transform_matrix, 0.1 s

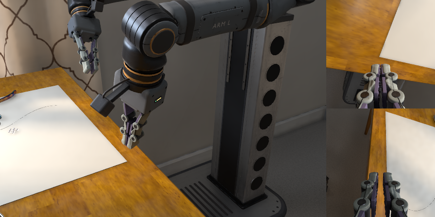R 422 -36 100, 20 74 -64, 95 1 31, 7. L 462 284 65, 4 -30 -95, 38 -88 29, 0. Camera 693 794 408, -45 -77 -45, -86 51 0
right matrix: -0.238 0.950 0.200 0.422 0.672 0.013 0.740 -0.036 0.701 0.311 -0.642 0.100; gripper: 0.007
left matrix: 0.924 0.381 0.035 0.462 0.374 -0.878 -0.297 0.284 -0.082 0.288 -0.954 0.065; gripper: 0.000

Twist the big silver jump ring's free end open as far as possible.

right matrix: -0.274 0.941 0.197 0.423 0.670 0.039 0.741 -0.031 0.690 0.335 -0.641 0.097; gripper: 0.009
left matrix: 0.856 0.513 0.064 0.457 0.492 -0.773 -0.401 0.241 -0.156 0.375 -0.914 0.065
